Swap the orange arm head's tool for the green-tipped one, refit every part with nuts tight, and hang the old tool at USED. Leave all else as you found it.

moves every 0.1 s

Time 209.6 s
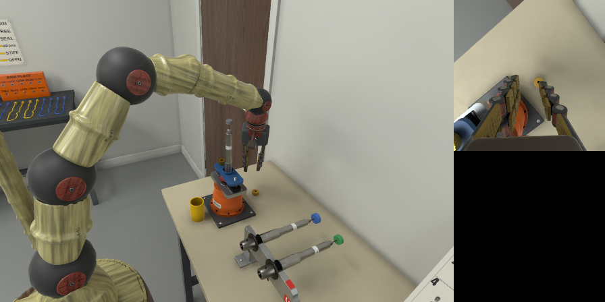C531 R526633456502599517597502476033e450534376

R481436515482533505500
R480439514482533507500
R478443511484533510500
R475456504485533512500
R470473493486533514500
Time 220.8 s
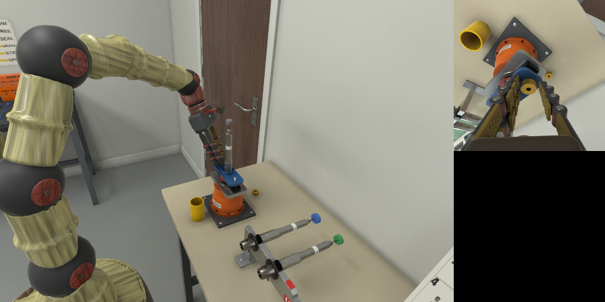C531 R495623447538592487534499594033e424525368

R502498501500552500500
R502499500500552500500
R502499500500552500500
R503499500500552500500
R504499499500552500500
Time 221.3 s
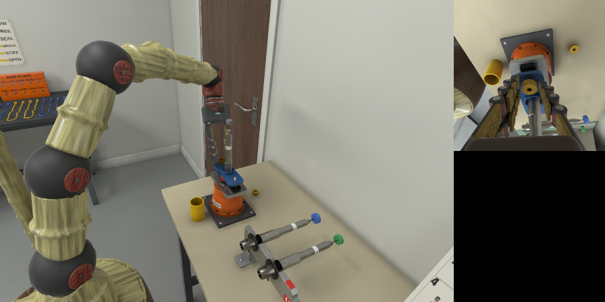C531 R497623449509592461598500521033e436533387

R504499498500552501500
R504498498501552501500
R503498497501552500500
R503498496500552500500
R502498496500552500500
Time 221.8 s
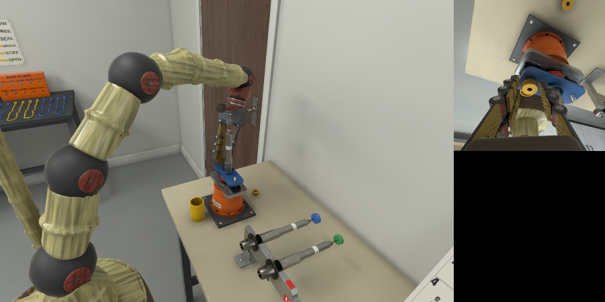C531 R498623448477592467582500442033e449539390

R502498495501551501500
R502498495501543500500
R502498495501532500500
R500498497500518500500
hold
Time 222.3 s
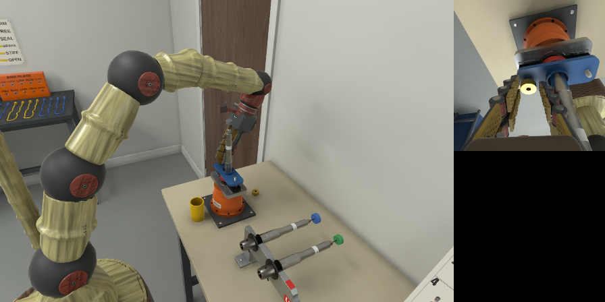C531 R499622447461591489528501404033e452537383

hold
hold
R500498498501499500483
hold
R499498499501498500500
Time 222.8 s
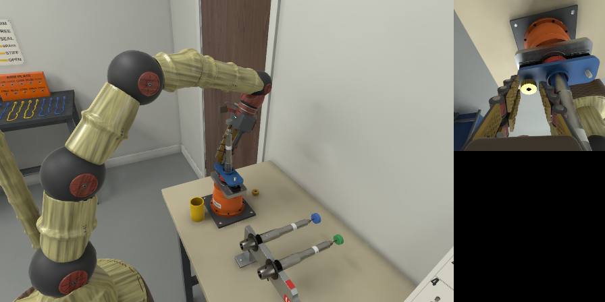C531 R500622447461592490529501404033e452537382

R499499499500496500500
R499499500500488500500
R499498500500478500500
R499498501500465500500
R498498501500455500500
